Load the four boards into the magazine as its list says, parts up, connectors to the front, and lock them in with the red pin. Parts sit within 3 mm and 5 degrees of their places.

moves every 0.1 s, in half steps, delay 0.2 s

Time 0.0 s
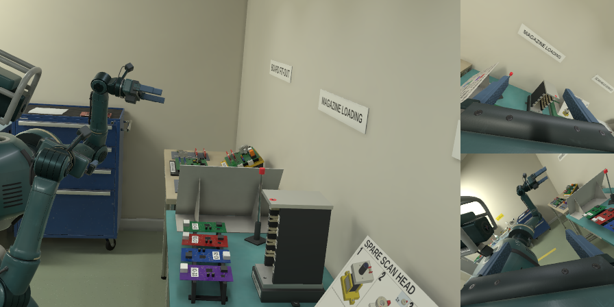C513 R407579574491512599591541503110e391644506 L446558706599515498503464407110e380619733

hold
R500496500 L500496500
R500486500e500486500 L500486500e500486500
R500470500e498470501 L500470500e502470499
R500456500e500456500 L500456500e502458499
R500448500e504450500 L500448500e495446503
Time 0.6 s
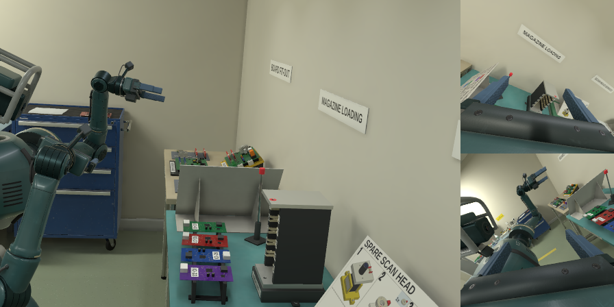C513 R407578574491512599591542503110e391643506 L446557706599515498503464407110e379618734

R500448500e504450500 L500448500e491444505
R498452501e502452499 L500452500e495450503
R500458500e499458498 L500456500e500458500
R500460500e500460500 L500460500e502460499
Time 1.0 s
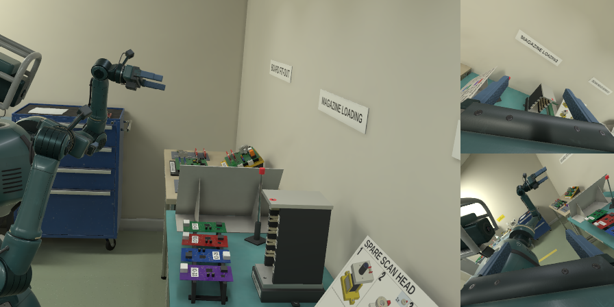C513 R407566574491512599591541503110e392632506 L446545706599515498503464407110e378607734

R500460500e500460500 L500460500e502462499
R500460500e500460500 L500460500e500460500
R500460500e500460500 L500460500e500460500
R500462500e498462501 L500460500e500462500
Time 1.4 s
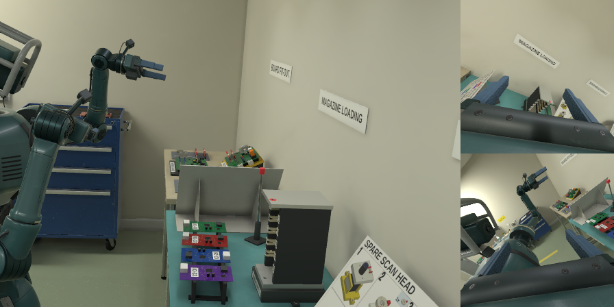C513 R407558574491512599591541503110e392623506 L446536706599515498503464407110e378598734

R500464500e496462500 L500462500e505466497
R500470500e494470501 L500472500e510476494
R500484500e496484500 L500486500e509490495
hold
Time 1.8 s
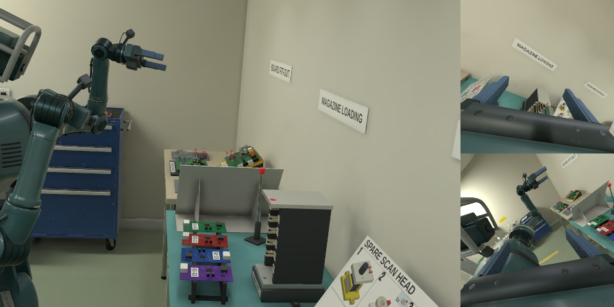C513 R407550574491512599591542503110e392615506 L446528706599515498503464407110e379589734

hold
hold
hold
hold
B506499496
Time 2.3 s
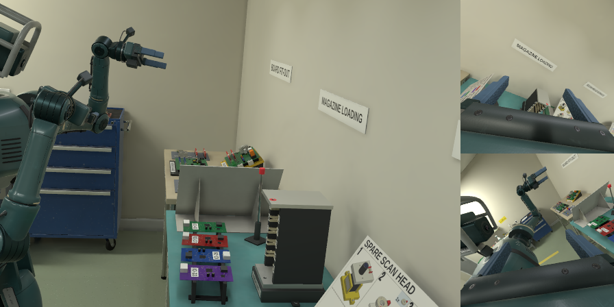C513 R407549574491512599591541503110e391613506 L446527706599515498503464407110e380588733

B520498489
B536497480
B547496474
B549495473
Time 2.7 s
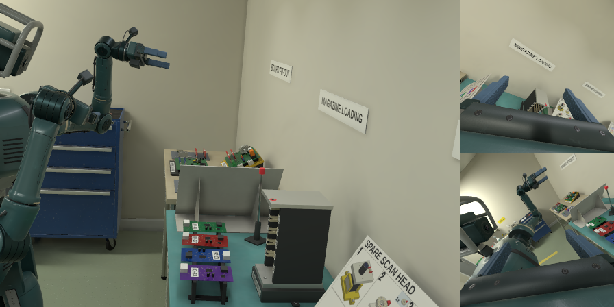C513 R410548571493512599591541501110e393613504 L452526703599514496501464407110e384588732

B541496477
B525497485
B509499495
hold
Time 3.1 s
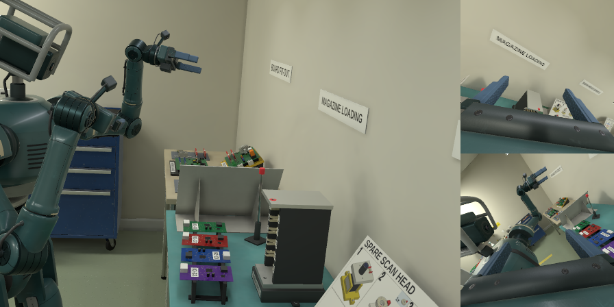C513 R428549560500512599591542495110e404613495 L479527688598515489495465407110e412588723

hold
hold
hold
hold
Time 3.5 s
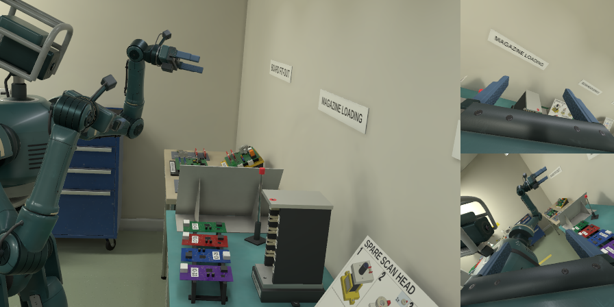C513 R427548560500512599591541494110e405613494 L479527688598515488494464407110e415588722

hold
hold
hold
L503512489491502508500
L507526477477504516500
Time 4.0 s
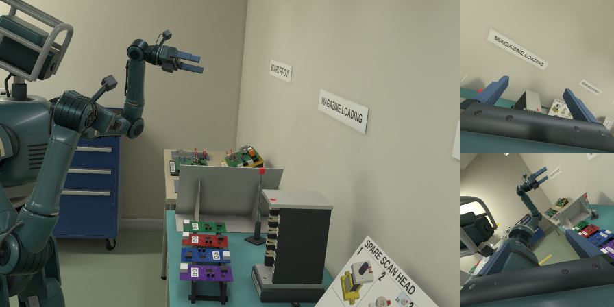C513 R427548560501512599591541494110e405613494 L479527688598515488494464407110e415588722

L513542464464506529500
L516556457453506538500
L517568452447502547500
L517574452446498550500
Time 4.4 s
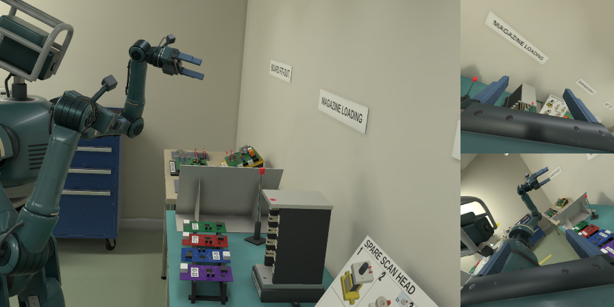C513 R427548560501512599591541494110e405613494 L481532683596524483497450413110e415587722

L518576456448492553500
L517576459451488554500
L516574462453484553500
Re500500500 L513572464457482552500e485470507
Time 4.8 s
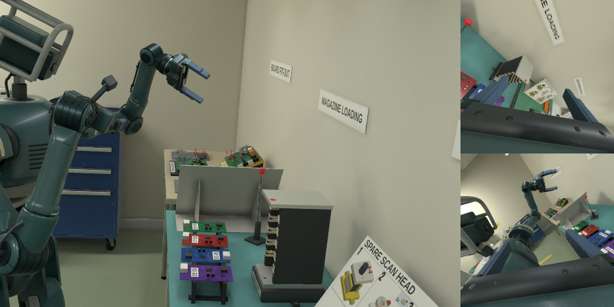C513 R428548560501512599591541494110e405613494 L485547673584546471521424439110e414584723

L512576467458478554500e514494496
L514578466459474556500e541526482
L515584463463470558500e550528474
L514584466467468558500e539524479
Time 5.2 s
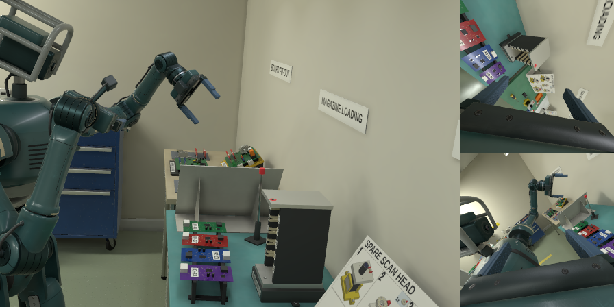C513 R427548560501512599591541494110e405613494 L488563666566565462558424470110e412579724

L512588467472464557500
L511590468475460558500
L513592468479456558500
L511596472482452555500
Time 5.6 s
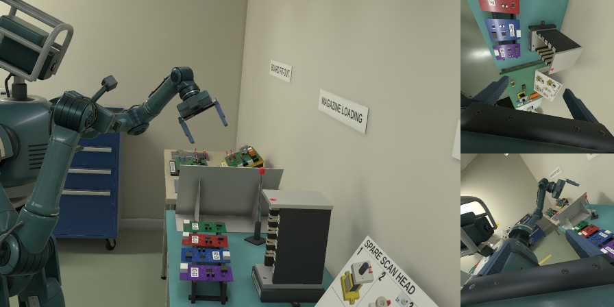C513 R427549560501512599591541494110e405613494 L491581658545578457587452505110e421586719

L508598471489450554500
L505600474492448552500
L506606475498444550500
L505610478502442548500
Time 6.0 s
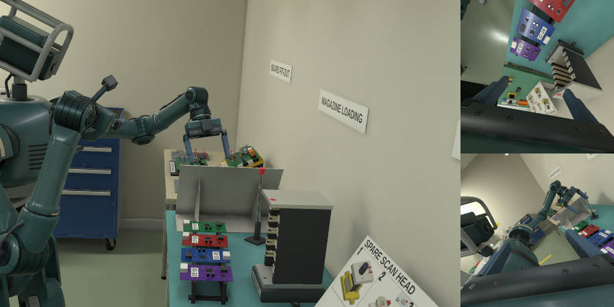C513 R427548560501512599591541494110e405613494 L493601652525587458591493540110e428593713

L503612482506442544500
L501616486512440539500
L501622490519436535500
L499626494523434530500
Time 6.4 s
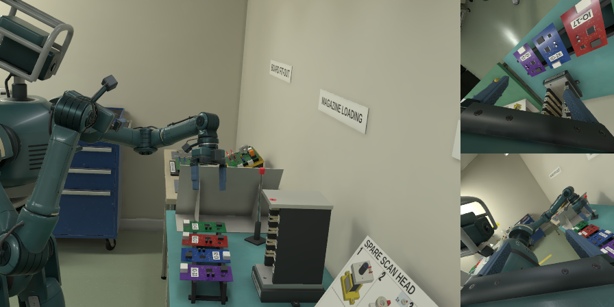C513 R428548560501512599591541494110e405613494 L494624647509594466564521574110e433600707

L498620501526438519500
L500614507531442512500
L502590511528454504500
L502566511521466499500
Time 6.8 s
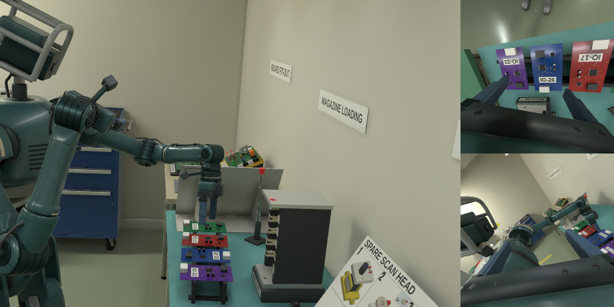C513 R428548560501512599591541494110e405613494 L494651646499599484518516597110e435609699

L502536508512480497500
hold
hold
hold
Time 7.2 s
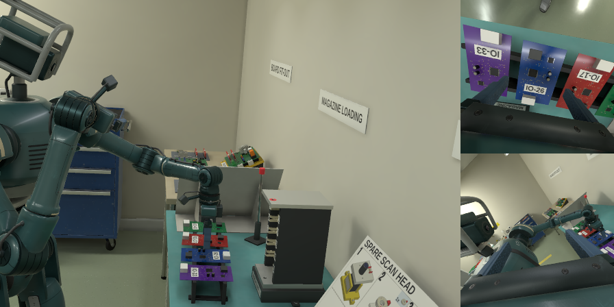C513 R428548560501512599591541494110e405613494 L494666648500600499492500600110e436614695

L500516500
L500534500
L499542498
L499540498
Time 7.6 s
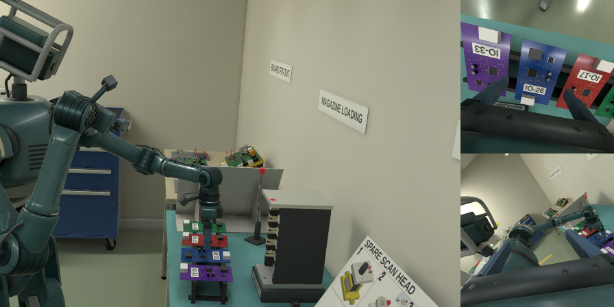C513 R428548560501512599591541494110e405613494 L494666648500600500491500600110e436615695

L499536498
L500530500
L500526500
L500524500
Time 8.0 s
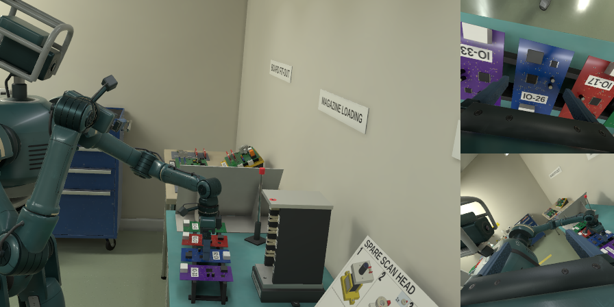C513 R428548560501512599591541494110e405613494 L494675648500600500492500600110e435617693

L500516500
hold
hold
L500498500500500500480
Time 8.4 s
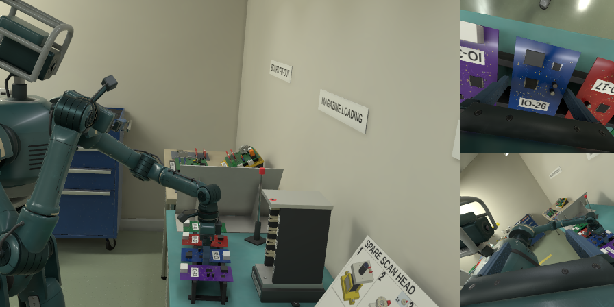C513 R428548560501512599591541494110e405613494 L494680648500600500492500600110e434619692

hold
hold
hold
L500500500
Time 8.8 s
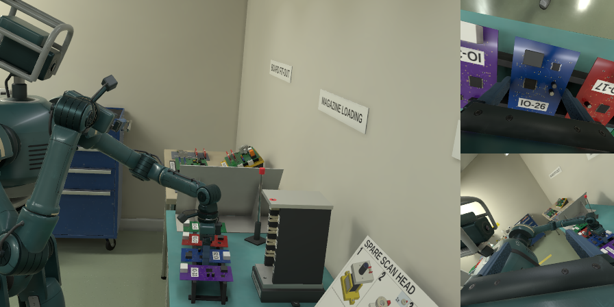C513 R428548560501512599591541494110e405613494 L494680648500600500492500600100e434619692

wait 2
L500484500e505488504
L500468500
L500462500
L500466500500502500500
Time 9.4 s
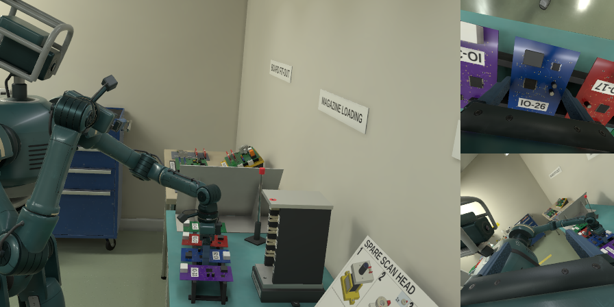C513 R428548560501512599591542494110e405613494 L494679648500600500492500600099e434618693

L500476500500522500500
L500490500501546502500
L500500500501570502500
L500500500500590500500
